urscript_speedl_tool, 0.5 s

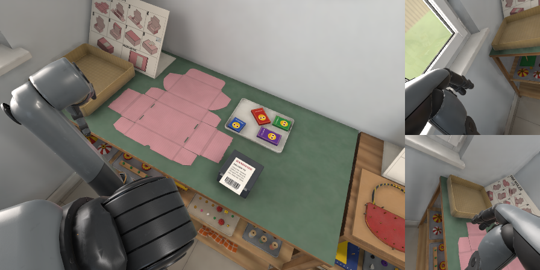R -284 495 409, 0 100 0, -40 0 92, 96, tips 17 -13 122, 29 106 123, 6 107 125, -18 107 121. L -664 476 238, 0 100 0, 40 0 -92, 96, tips 17 13 122, 29 -106 123, 6 -107 125, -18 -107 121. Base. Camera 773, 6 81 58, 100 -7 0

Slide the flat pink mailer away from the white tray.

speedl(in_tool([0.000, 0.000, 0.000, 0.00, 0.00, 0.00]), a=5) # right
rq_move(0) # right
set_thumb([0.000, 0.000, 0.000]) # right
set_index([0.000, 0.000, 0.000]) # right
set_middle([0.000, 0.000, 0.000]) # right
set_ring([0.000, 0.000, 0.000]) # right
speedl(in_tool([0.000, 0.000, 0.000, 0.00, 0.00, 0.00]), a=5) # left
rq_move(0) # left
set_thumb([0.000, 0.000, 0.000]) # left
set_index([0.000, 0.000, 0.000]) # left
set_middle([0.000, 0.000, 0.000]) # left
set_ring([0.000, 0.000, 0.000]) # left
set_base([0.250, 0.001, 0.025])
